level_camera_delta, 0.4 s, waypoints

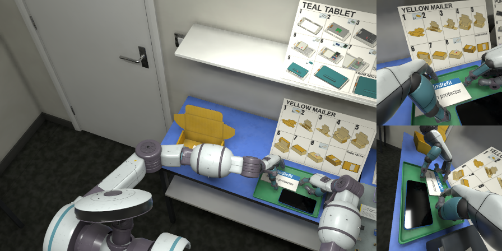R 476 1670 869, 0 100 0, -50 0 87, 0, tips 44 96 117, 40 136 149, 7 50 80. L 325 1657 964, 39 91 -16, -40 1 -92, 68, tips 22 2 153, 22 -118 155, 8 -54 93. Base. Camera 2487, -5 79 61, 100 6 0

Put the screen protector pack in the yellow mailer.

R500500500500500500500t500500500i501499501m500500500 L502510501500501500500t500500500i500500500m500501500 B500500500
